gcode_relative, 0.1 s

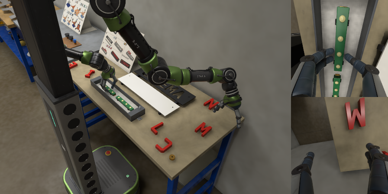R 532 -554 102, 0 0 -100, 7 100 0, 126, tips 0 -75 146, 12 74 147, -12 74 147. L 232 123 41, -4 0 -100, 100 -1 -4, 26, tips 0 21 144, 12 -22 147, -12 -22 147. Base. Camera -346 -947 961, 49 59 -64, 77 -64 0

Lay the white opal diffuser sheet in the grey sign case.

T2 G91 G1 X0.0 Y-0.1 Z8.9 A0.0 B0.0 C0.0 S29.4
